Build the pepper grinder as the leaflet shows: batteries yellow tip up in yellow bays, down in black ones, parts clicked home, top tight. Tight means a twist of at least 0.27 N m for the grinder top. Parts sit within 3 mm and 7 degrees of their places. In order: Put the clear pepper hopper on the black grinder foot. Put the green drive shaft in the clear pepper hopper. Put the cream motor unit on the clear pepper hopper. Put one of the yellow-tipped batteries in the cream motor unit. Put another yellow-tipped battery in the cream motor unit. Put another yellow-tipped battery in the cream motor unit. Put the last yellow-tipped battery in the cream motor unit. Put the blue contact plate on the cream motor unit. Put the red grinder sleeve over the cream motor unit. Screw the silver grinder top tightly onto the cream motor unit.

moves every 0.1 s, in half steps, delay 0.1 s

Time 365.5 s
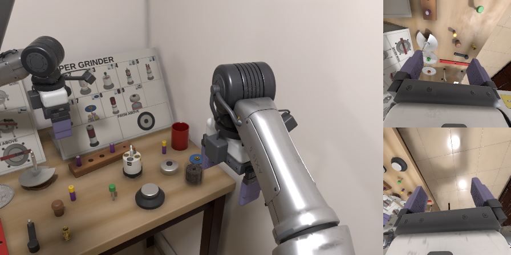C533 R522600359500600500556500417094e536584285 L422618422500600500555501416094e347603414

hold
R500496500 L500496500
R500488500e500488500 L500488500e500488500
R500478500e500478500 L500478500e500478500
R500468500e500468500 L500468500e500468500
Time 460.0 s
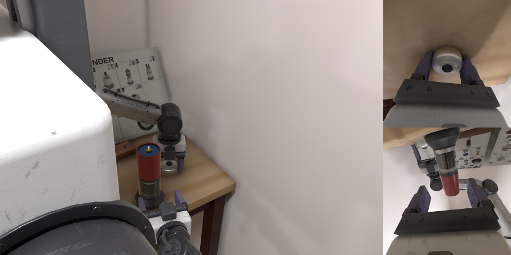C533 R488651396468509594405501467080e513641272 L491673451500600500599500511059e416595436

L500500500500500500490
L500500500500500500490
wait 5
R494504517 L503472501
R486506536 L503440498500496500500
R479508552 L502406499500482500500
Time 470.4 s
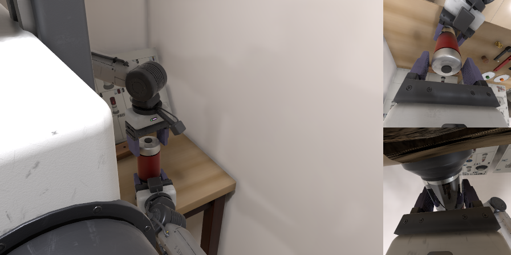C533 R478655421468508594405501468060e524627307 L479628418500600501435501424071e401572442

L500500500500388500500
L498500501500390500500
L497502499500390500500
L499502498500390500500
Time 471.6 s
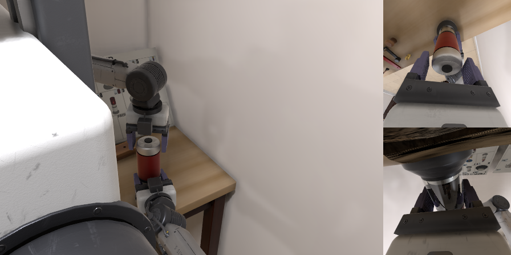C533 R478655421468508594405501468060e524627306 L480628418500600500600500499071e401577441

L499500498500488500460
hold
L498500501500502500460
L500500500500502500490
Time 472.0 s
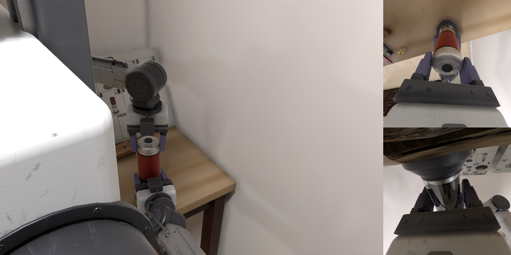C533 R478655421468508594405501468060e524627306 L480628418500600500600500508059e401578440

L500500500500500500490
L500500500500500500490
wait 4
L499500498500526500500
L499500498500554500500
L499500498500580500500
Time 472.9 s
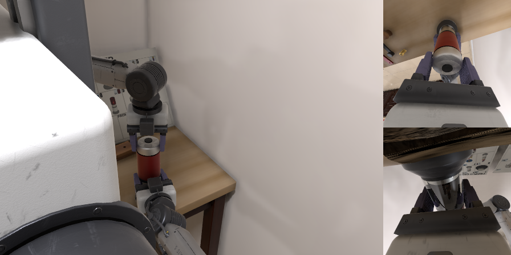C533 R478655421468508594405501468060e524627306 L480628418500600500600500501059e401577440

L499500498500598500500
L497500499500608500500e500484504
L497500499500610500500
L499500498500610500500
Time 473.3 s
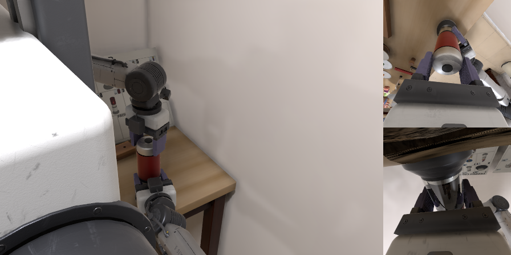C533 R478655421468508594405501468060e524627306 L479628418500600501578500437059e400575441

L500500500500610500500
L500498500500610500500
L500498500500610500500
L500498500500610500500
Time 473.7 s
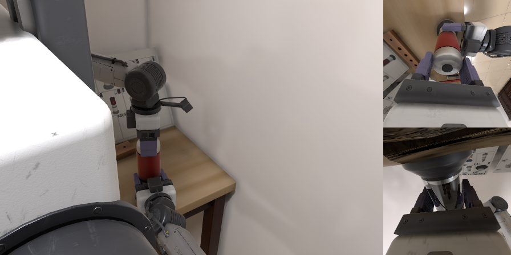C533 R478655421468508594405501468060e524627306 L478628418500600501496501400059e401573442

L500498500500610500500
L500498500500610500500e506488503
L500498500500610500500
L500498500500610500500
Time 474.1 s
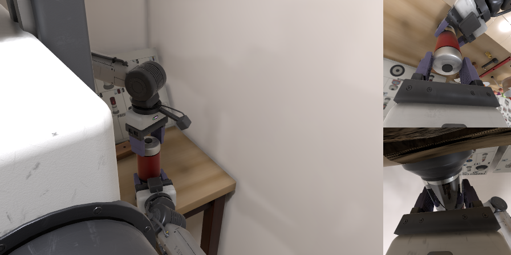C533 R478655421468508594405501468060e524627306 L478628419500600500424501435059e401571442

L502498499500610500500
L502500499500610500500
L501500497500610500500
L501500497500610500500
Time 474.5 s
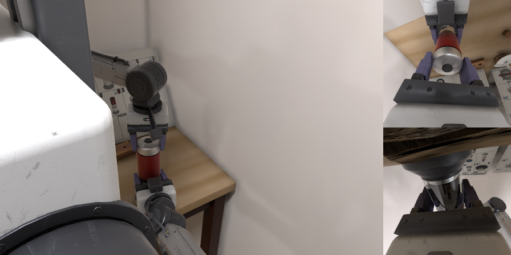C533 R478655421468508594405501468060e524627307 L479628419500600500400500501059e401571443

L501500497500610500500e505488504
L501500497500610500500
L501500497500610500500
L500500496500610500500
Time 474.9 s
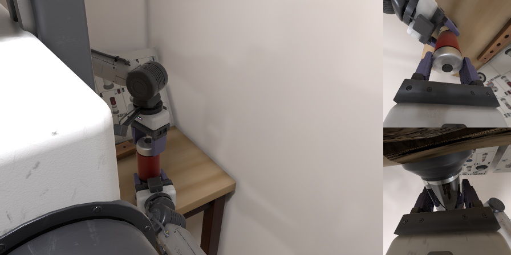C533 R478655421468508594405501468060e524627307 L479628419500600500440500580059e403569443

L500500496500606500500
R497506499497500499500 L501500497500588500500
L499500498500564500515
L499500498500534500512
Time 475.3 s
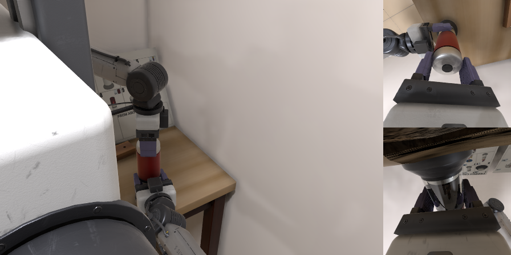C533 R478655421468508594405501468060e524627306 L480628419500600500507500600059e403568443

hold
hold
hold
hold
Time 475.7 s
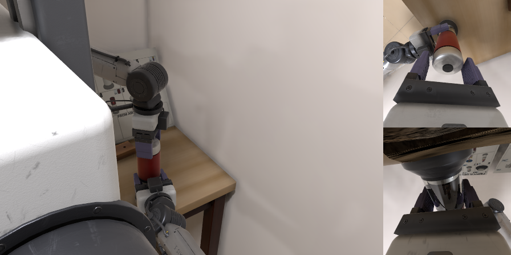C533 R478655421468509594405501468060e524627306 L480628419500600500517500599071e403568443

L500500500500496500500
L497500499500476500500
L496500500500448500500
L496500500500420500500
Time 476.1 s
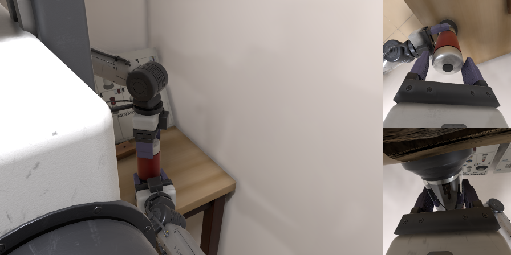C533 R478655421468509594405501468060e524627306 L480628419500600500509500600071e403568443

L498500501500400500500
L500500500500392500500e500500500
L499500498500390500500
L499500498500390500500
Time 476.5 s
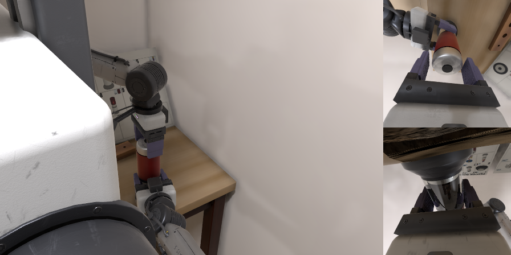C533 R478655421468509594405501468060e524627306 L479628419500600500444500583071e402569443

L499502498500390500500
L500502500500390500500
L498502501500390500500
L500500500500390500500
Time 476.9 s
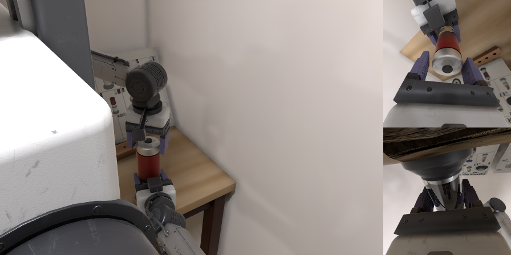C533 R478655421468509594405501468060e524627306 L479628419500600500400500504071e402571442

L500500500500388500500
L500500500500390500500e500502500
L497500499500390500500
L497500499500390500500
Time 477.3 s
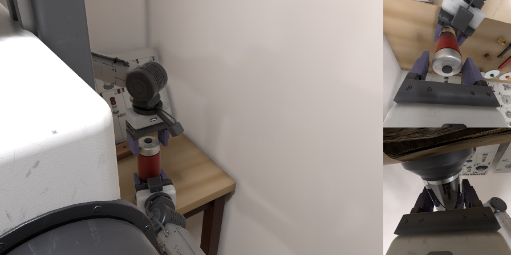C533 R478655421468509594405501468060e524627306 L479628418500600500422500437071e402572442

L499502498500390500500
L500500500500390500500
L498500501500388500500
L498500501500390500500
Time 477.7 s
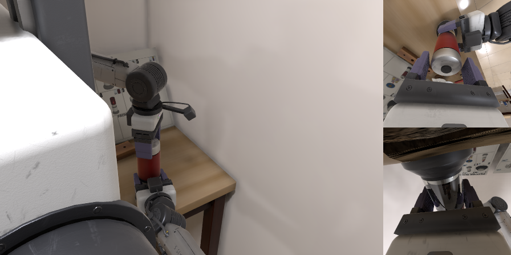C533 R478655421468509594405501468060e524627306 L479628418500600501505501400071e401574441

L500500500500390500500e502504499
L500500500500390500500
L499500498500390500500
L499500498499390498500
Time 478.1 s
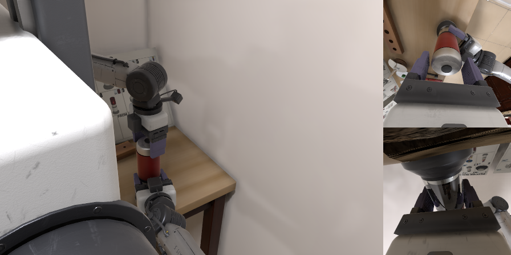C533 R478655421468509594405501468060e524627306 L479628418499600501577501436071e401576441

L499500498499394498500
L499500498500412500500
L500500500500436500460
L500500500500466500460
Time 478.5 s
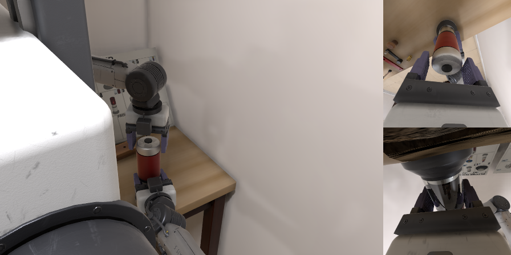C533 R478655421468509594405501468060e524627306 L480628418500600500600500501071e400578440

L498500501500490500460
hold
L500502500500500500460
L500502500500500500490
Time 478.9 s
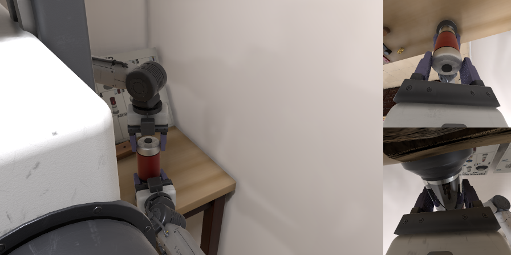C533 R478655421468509594405501468060e524627306 L480628418500600500599500511059e400578440

L500502500500500500490
L500502500500500500490
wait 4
L499502498500526500500
L499502498500556500500
L499502498500582500500e502490503
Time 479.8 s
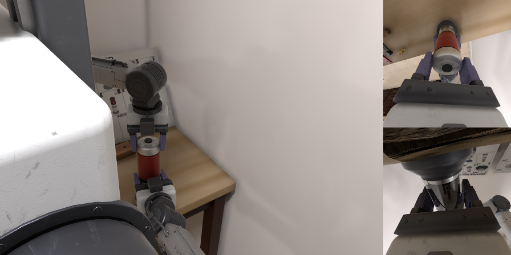C533 R478655421468509594405501468060e524627306 L480628418500600500600500504059e400578440

L499502498500600500500
L500502500500610500500
L500502500500612500500
L500502500500612500500
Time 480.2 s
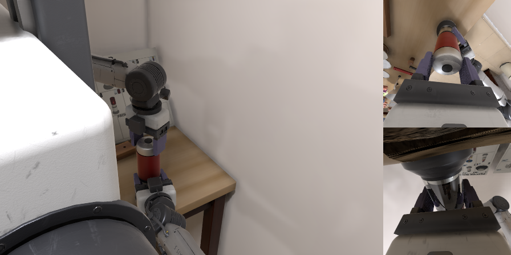C533 R478655421468509594405501468060e524627306 L479628418500600500579500438059e400576441

L500502500500612500500
L500502500500610500500e505488504
L500502500500610500500
L500502500500612500500
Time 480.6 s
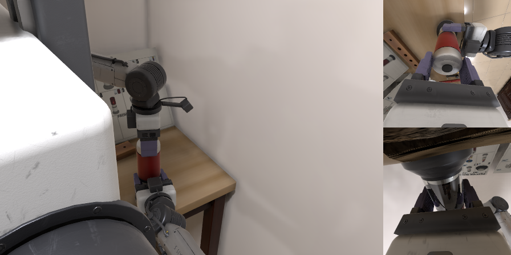C533 R478655421468509594405501468060e524627306 L479628418500600500497500400059e401573442

L502502499500612500500
L502502499500612500500
L502502499502612499500
L502502499502612499500
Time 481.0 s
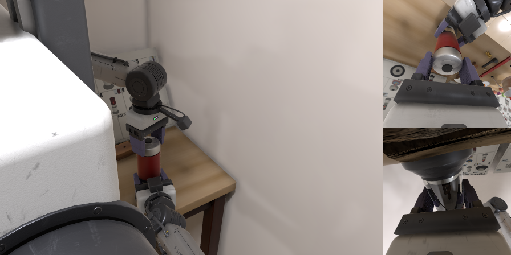C533 R478655421468509594405500468060e524627306 L478628418500600500431500428059e401572442

L502502499500612500500e505488504
L502502499500612500500
L501504497499612498500
L501504497499612498500
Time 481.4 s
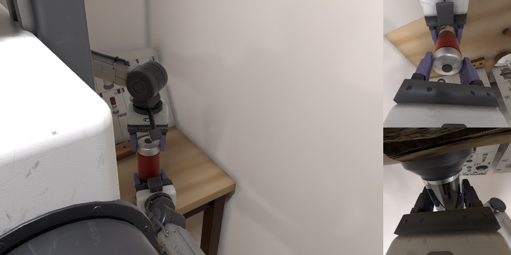C533 R478655421468509594405501468060e524627306 L479628419500600500401500513059e402570443

L501502497500610500500
L501502497500610500500
L499502498500612500500
L499502498500612500500
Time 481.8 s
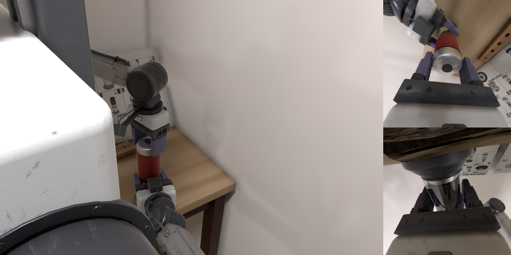C533 R478655421468509594405501468060e524627306 L479628419500600500443500582059e402569443

L499502498500608500500
L501502497500588500500
L501502497500564500514e505488504
L501502497500534500512
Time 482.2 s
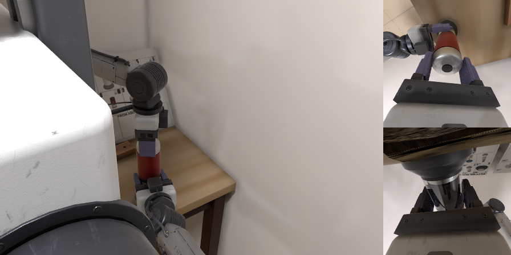C533 R478655421468509594405501468060e524627306 L480628419500600500511500599059e403568444

L499502498500512500500
hold
hold
hold
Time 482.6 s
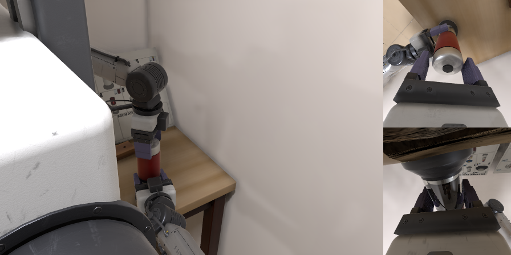C533 R478655421468509594405501468060e524627306 L480628419500600500521500598071e403567444

L500500500500494500500
L499500498500474500500
L497500499500450500500
L497500499500422500500
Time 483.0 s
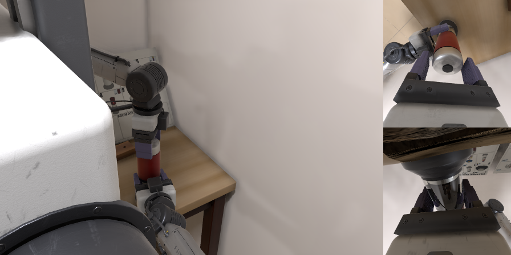C533 R478655421468509594405501468060e524627306 L480628419500600500513500599071e403567444

L498502501500400500500
L500502500500392500500
L500500500500390500500
L499500498500390500500
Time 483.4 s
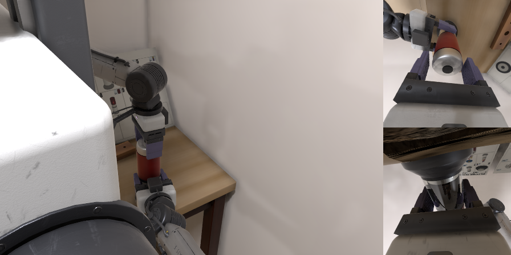C533 R478655421468509594405501468060e524627306 L479628419500600500447500585071e402569443

L499500498500390500500
L500500500500390500500
L498502501500390500500
L498500501500390500500
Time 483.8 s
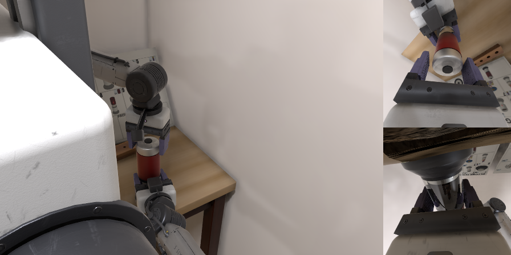C533 R478655421468509594405501468060e524627306 L479628419500600500400500508071e402571442

L500500500500390500500e500502500
L500500500500390500500
L500500500500390500500
L499500498500390500500
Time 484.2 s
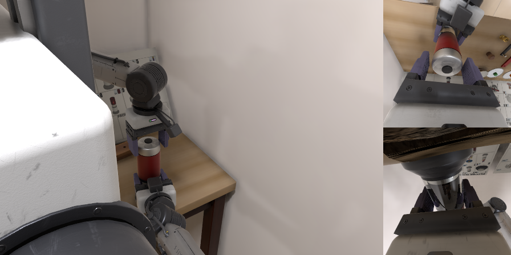C533 R478655421468509594405501468060e523628306 L479628418500600500420500440071e402572442

L499500498500392500500
L498500501500392500500
L498502501500390500500
L500502500500390500500e499504498
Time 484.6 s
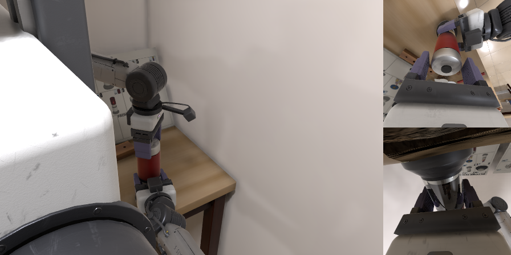C533 R478655421468509594405501468060e523627306 L479628418500600501489501401071e401574442

L499502498500390500500
L500500500500390500500
L497500499500390500500
L497500499500390500500
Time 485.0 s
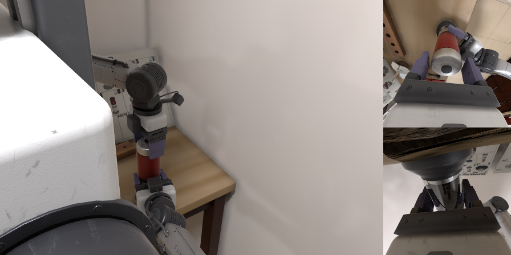C533 R478655421468509594405501468060e524627306 L479628418500600501565501424071e401575441

L499500498500394500500
L502500499500414500500
L500500500500438500460e501498502
L498500501500466500460
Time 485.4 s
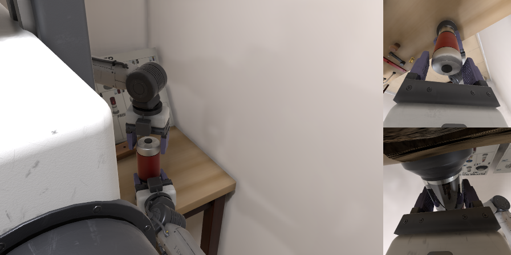C533 R478655421468509594405501468060e524627306 L480628418499600500599501490071e401578440

L498500501500488500460
hold
L499500498500502500460
L499500498500502500460
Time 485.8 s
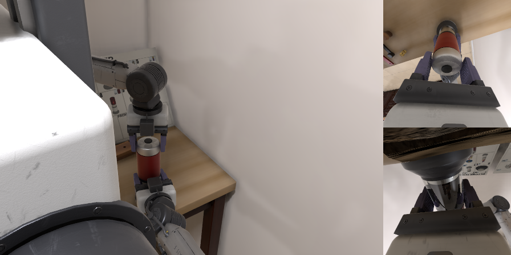C533 R478655421468509594405501468060e524627306 L480628418499600500600501505059e401577441

L500500500500500500490
L500500500500500500490
L500500500500500500490
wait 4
L499500498500526500500
L499500498500554500500
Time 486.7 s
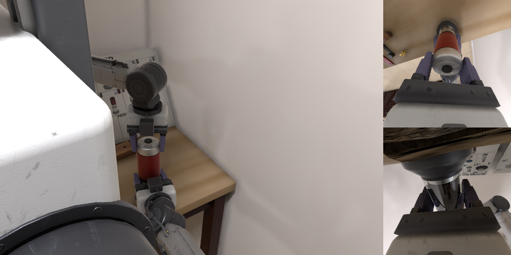C533 R478655421468509594405501468060e524627306 L480628418499600500600501503059e401577441

L499500498500580500500
L499500498500598500500
L500500500500608500500
L500500500500610500500
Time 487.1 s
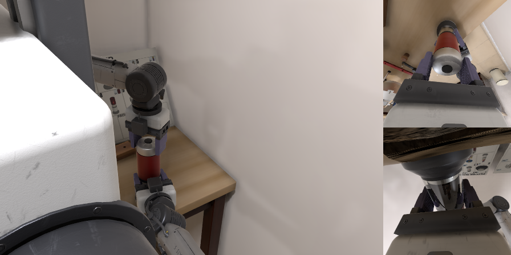C533 R478655421468509594405501468060e524627306 L479628418500600501587501451059e401576441

L500500500500610500500
L500500500500610500500
L500500500500610500500
L500500500500610500500e505486504
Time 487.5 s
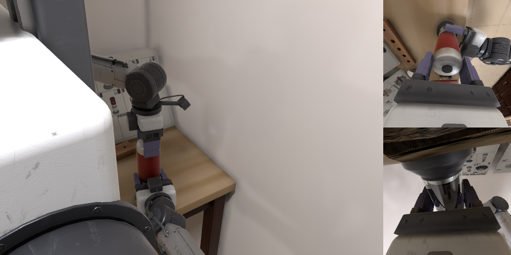C533 R478655421468509594405501468060e524627306 L479628418500600501513501401059e401574441

L500500500500608500500
L500500500500610500500
L499500498500610500500
L501500497500610500500
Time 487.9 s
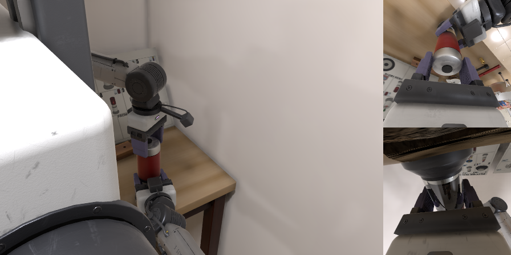C533 R478655421468509594405501468060e524627306 L478628418501600500437501423059e401572442

L501500497500610500500
L501500497500610500500
L501500497500610500500
L501500497500610500500
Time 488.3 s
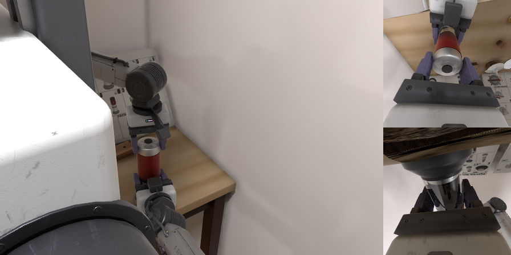C533 R478655421468508594405501468060e524627306 L479628419501600500400501494059e402571442

L501500497500610500500e505488504
L501500497500610500500
L501500497500610500500
L501500497500610500500
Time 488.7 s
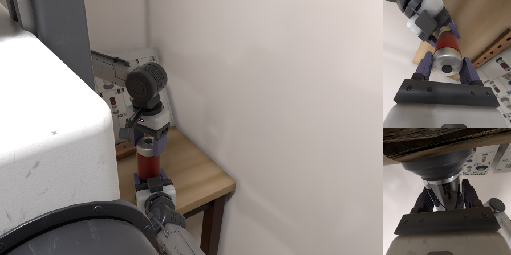C533 R478655421468509594405501468060e524627306 L479628419500600500421500561059e402569443

L501500497500610500500
L501500497500606500500
L501500497500588500500
L501500497500564500515
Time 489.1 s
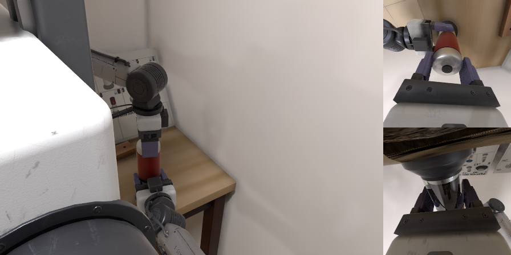C533 R478655421468509594405501468060e524627306 L479628419500600500490500599059e403568443

L501500497500534500512
hold
hold
L500500500500500500500
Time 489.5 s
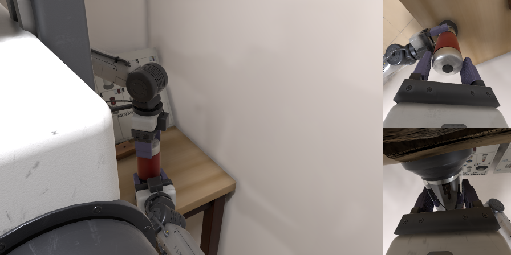C533 R478655421468509594405501468060e524627306 L480628419500600500520500598071e403568443

hold
L498500501500496500500
L498500501500474500500
L497500499500448500500
